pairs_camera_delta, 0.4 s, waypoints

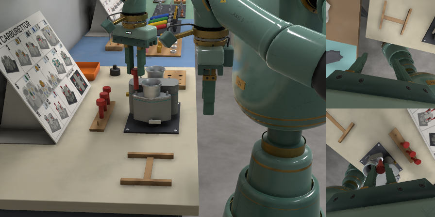R -73 -102 1136, 1 91 41, -84 -21 50, 23. L 91 -16 868, 1 92 40, 6 -40 91, 72. Base. Camera 529, -1 -92 -40

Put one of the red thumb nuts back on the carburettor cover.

R: position x=+0 y=+6 z=+2 grip=-6 | L: position x=+0 y=+0 z=+0
